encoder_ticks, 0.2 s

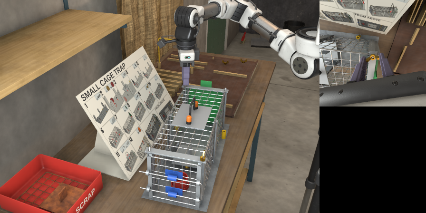R joints 34 108 -76 110 -68 96 -126, 635 186 184, 0 0 -100, 43 -90 0, 31. Torso joints 575. Base. Camera 265 1237 732, 35 -78 -51, -92 -40 -2
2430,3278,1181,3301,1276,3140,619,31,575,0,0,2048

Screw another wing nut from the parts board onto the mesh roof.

2438,3310,1160,3299,1297,3108,882,0,574,0,0,2048
